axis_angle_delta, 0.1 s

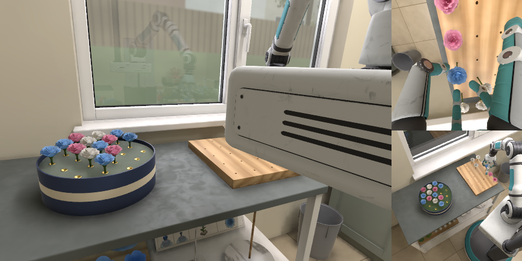R 517 -372 132, 4 4 -100, 97 22 5, 56, tips 0 -36 147, 112 -37 129, 21 29 146, -21 29 147, -109 -35 133. Base. Camera 8 370 347, 76 -59 -28, -61 -79 3

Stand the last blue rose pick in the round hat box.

position: 0.0 0.0 -0.6; rotation: -0.79 -0.58 -0.19 0.1; gripper: 5.6; thumb: 0.0 0.0 0.0; index: 0.0 0.0 0.0; middle: 0.0 0.0 0.0; ring: 0.1 0.0 0.0; little: -0.4 -0.1 -0.4
